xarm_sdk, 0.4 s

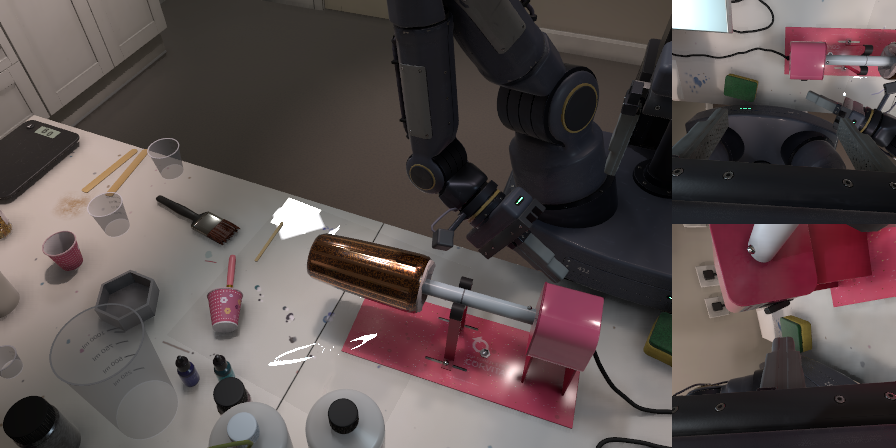R 257 -120 124, 22 88 -42, -10 -40 -91, 0. L 306 -47 371, 0 0 -100, 0 -100 0, 110. Camera 793 -148 751, -58 -34 -74, -44 89 -7
right.set_servo_cartesian([257.5, -119.9, 123.5, -114.7, 0.1, -14.2])
right.set_gripper_position(0)
left.set_servo_cartesian([305.9, -46.9, 370.7, -179.9, 0.1, 0.0])
left.set_gripper_position(850)

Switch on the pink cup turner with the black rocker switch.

right.set_servo_cartesian([263.6, -109.0, 122.6, -114.8, 0.0, -13.2])
left.set_servo_cartesian([305.6, -46.9, 370.8, -180.0, 0.0, 0.0])
